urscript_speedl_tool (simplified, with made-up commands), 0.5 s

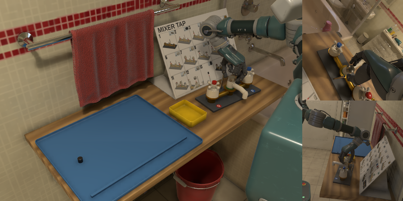R 331 603 1038, 0 100 0, 90 0 -44, 35, tips 15 22 124, 24 72 125, 6 72 126, -10 41 63, -22 40 57. Base. Camera 698, 0 57 82, 100 -1 0

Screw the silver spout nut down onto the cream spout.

speedl(in_tool([0.000, 0.000, -0.001, 0.00, 0.00, -1.05]), a=5)
rq_move(162)
set_thumb([0.000, 0.000, 0.000])
set_index([0.000, 0.000, 0.000])
set_middle([0.000, 0.000, 0.000])
set_ring([0.000, -0.002, 0.005])
set_little([0.001, -0.002, 0.005])
set_base([0.000, 0.000, 0.000])
